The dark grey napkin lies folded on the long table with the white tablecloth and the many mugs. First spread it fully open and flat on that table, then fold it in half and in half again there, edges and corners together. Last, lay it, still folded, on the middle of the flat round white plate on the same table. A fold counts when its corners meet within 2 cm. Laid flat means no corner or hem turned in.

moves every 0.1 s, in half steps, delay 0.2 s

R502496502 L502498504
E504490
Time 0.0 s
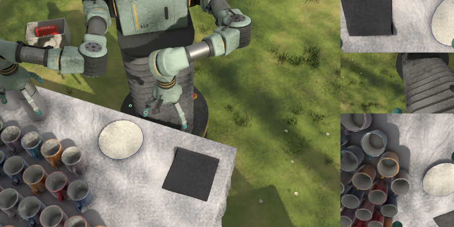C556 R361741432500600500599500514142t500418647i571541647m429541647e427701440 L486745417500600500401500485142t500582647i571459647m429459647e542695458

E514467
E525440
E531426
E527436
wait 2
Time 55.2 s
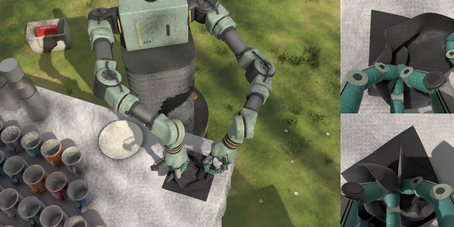C556 R491803386507598484487517598000t500492644i506507643m493497641e432733439 L520803388452584474419446477000t500505647i505497643m490494646e573759469

R501414563500510498500 L547414524485536483500
R503416565502510498500 L548414527485536483500
R510416571502510498500 L548414539484534485500
R517414576502508498500 L548412551486530487500
R524412583500508498500 L548412563488528490500
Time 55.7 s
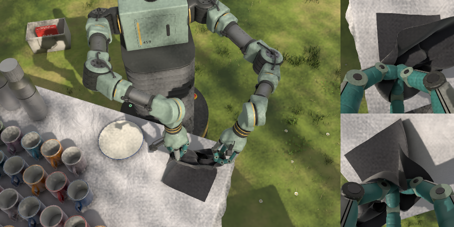C556 R492787397507598483493517598000t500492644i506507643m493497641e426719441 L530787392455586476411454502000t500505647i505497643m490494646e579748472

R528412586500508498500 L547412569490528490500
R532414589502508498500 L547412571490528490500
R532416587502508500500 L546414573490528490500
R531420589502508500500 L546418575490526490500
R531426591500508500500 L548426577490526490500
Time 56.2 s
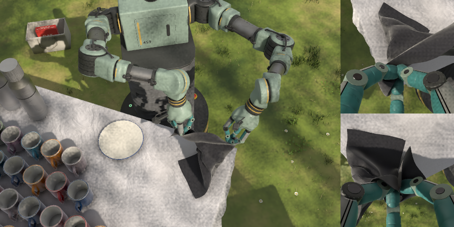C556 R497770413507598483499517599000t500492644i506507643m493497641e425707445 L540770403457587477411463525000t500505647i505498643m490494646e589737481

R530440594502508498500 L547440583490526488500
R530456596502508498500 L546454587490528488500
R529472600502510498500 L545470593490528488500
R531482603502510498500 L545480595492528488500
R531486605502512498500 L546486597492526488500
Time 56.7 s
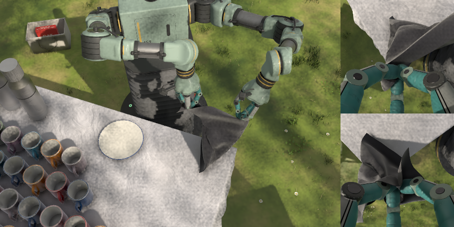C556 R504756431507598484505516599000t500492644i506507643m493497641e430696451 L549756419459589478415472544000t500505647i505498643m490494646e598729493

R529488600502510498500 L545488593492524488500
R518492572 L533490569493518491500
R507496542
hold
R493500503502502500500
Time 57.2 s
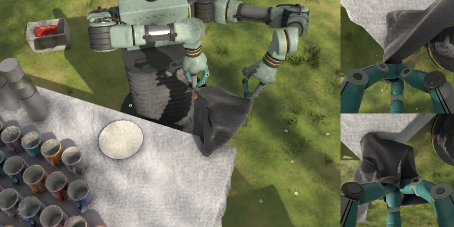C556 R511753451507598484511516598000t500492644i506507643m493497641e436692455 L558754438462590480423481561000t500505647i506499643m490494646e606729508

hold
hold
hold
hold
hold
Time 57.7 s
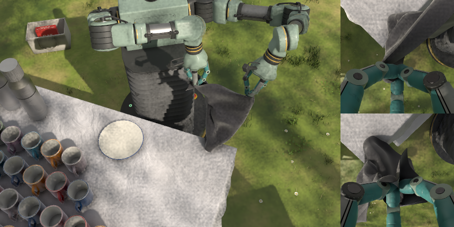C556 R512753452507598484512515598000t500492644i506507643m493497641e437692455 L558753439463591480424482563000t500505647i506499643m490494646e607729509

hold
hold
hold
hold
hold
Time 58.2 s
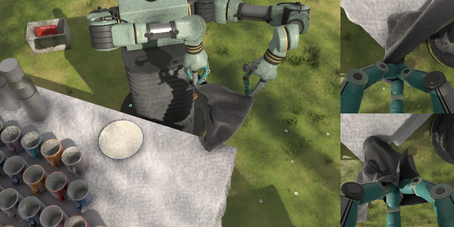C556 R512753453507598484512515598000t500492644i506507643m493497641e437692455 L558753440463591480424482563000t500505647i506499643m490494646e607729509

hold
hold
hold
hold
hold
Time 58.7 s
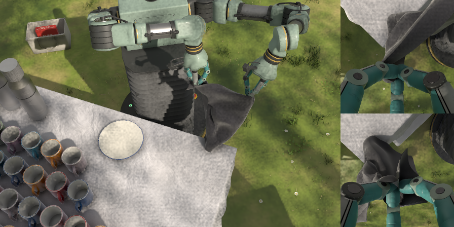C556 R512753453507598484512515598000t500492644i506507643m493497641e437692455 L558753440463591480424482563000t500505647i506499643m490494646e607729509

R496500526500506500500 L519498509498506500500
R498500548500510498500 L537498521496516497500
R498500569500514498500 L554498530494522497500
R500498571500516498500 L553496533494526497500m533521471
R499498553 L538496525
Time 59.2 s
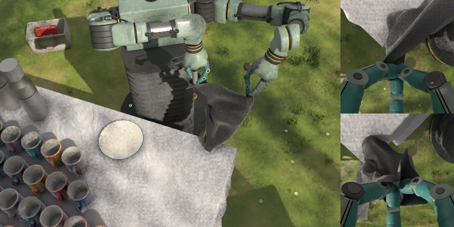C556 R512753455507598484514515598000t500492644i506507643m493497641e438691456 L560754441462591481426483565000t500505646i505499643m490492646e608729511

hold
hold
Lm526519474
L498498500i474513478
hold
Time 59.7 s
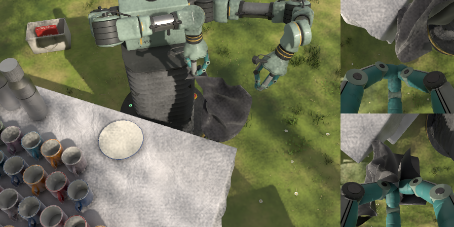C556 R512753465507598483521515597000t500492644i505507643m493497641e440690458 L568753445461591483434485574000t500505646i506498642m497494644e609729516

Rm526492481
hold
R500498502
Lt500478485i480510485m520516482
Lt500484489i487505491m513512488
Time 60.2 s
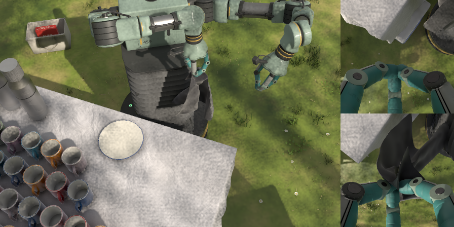C556 R512753465507598484521515597000t500492644i505507643m493497641e440690457 L568753445461591483434485574000t500505646i506498642m497494644e609729516

Lt500490494i494501497m505508495
Lt500497498i502496502m497503500
Lt500498498i503495502m496503500
hold
Lt500501500i503497503m498502502
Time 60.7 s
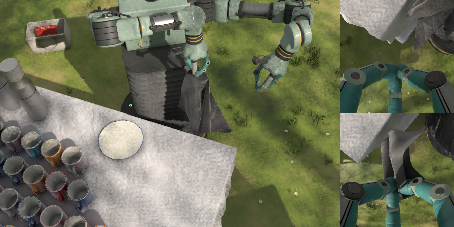C556 R512753464507598484521515597000t500492644i505507643m493497641e440690458 L568754445461591483434485574000t500505647i507497643m495494645e609729516

Lm498502502
Li501500502
Lt500499500i499502501m502503500
Li497502500m503503500
Li497503500
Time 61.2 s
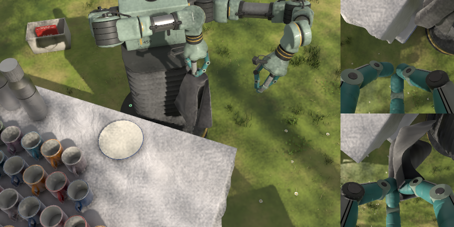C556 R512753465507598484521515597000t500492644i505507643m493497641e440690458 L568754445461591483434485574004t500507647i511492646m491495647e609729516

Lt500501500i496503500
Li496503500
Li496503500m502502499
Lt500496498i496502497m505504497
Lm506504496
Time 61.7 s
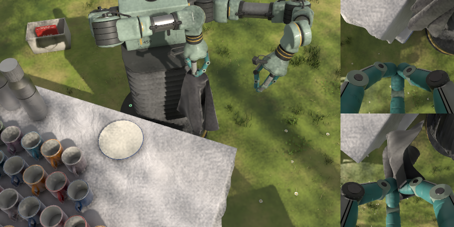C556 R512753465507598484521515597000t500492644i505507643m493497641e440690458 L568754445461591483434485574001t500509648i508496647m493497648e609729516

Lt500495498i496501497
Lt500496498
hold
hold
hold
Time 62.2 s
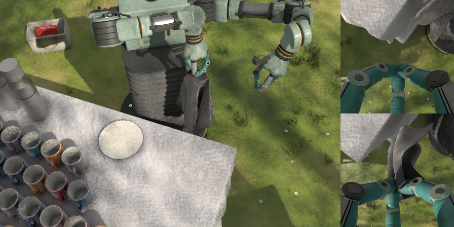C556 R512753465507598484521515597000t500492644i505507643m493497641e440690458 L568754445461591483434485574000t500508647i507496646m493498647e609729516

Lm505503497
hold
hold
hold
Lt500497498
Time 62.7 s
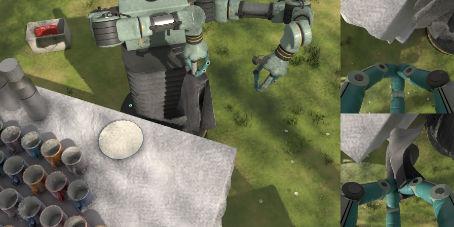C556 R512753464507598484521515597000t500492644i505507643m493497641e440690458 L568754445461591483434485574000t500508647i507496646m493497647e609729516

hold
hold
hold
hold
hold
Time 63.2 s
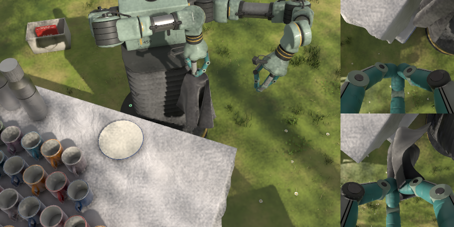C556 R512753465507598484521515597000t500492644i505507643m493497641e440690458 L568754445461591483434485574000t500508647i507496646m493497647e609729516

hold
hold
Lm504503497
hold
hold
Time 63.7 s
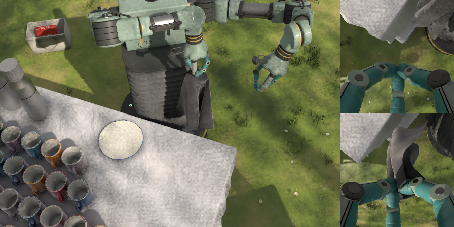C556 R512753465507598484521515597000t500492644i505507643m493497641e440690458 L568754445461591483434485574000t500508647i507496646m493497647e609729516

hold
hold
hold
hold
hold
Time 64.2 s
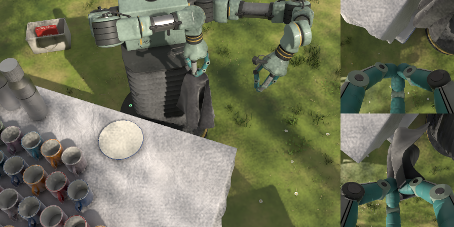C556 R512753465507598484521515597000t500492644i505507643m493497641e440690458 L568754445461591483434485574000t500508646i506496646m493497647e609729516

Lm504502498
hold
hold
hold
hold
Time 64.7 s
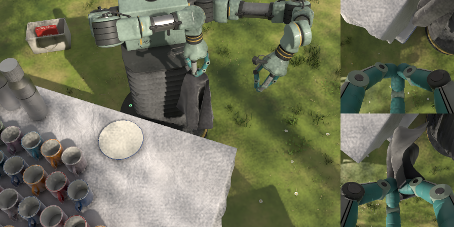C556 R512753465507598484521515597000t500492644i505507643m493497641e440690458 L568754445461591483434485574000t500508646i506496646m493497647e609729516

hold
hold
hold
hold
hold
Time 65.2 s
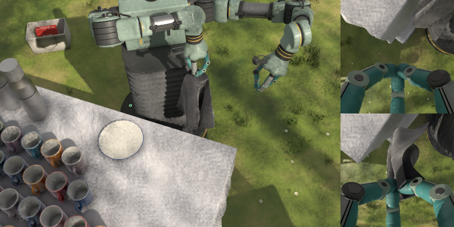C556 R512753465507598484521515597000t500492644i505507643m493497641e440690458 L568754445461591483434485574000t500508646i506496646m493497647e609729516

hold
hold
hold
hold
hold
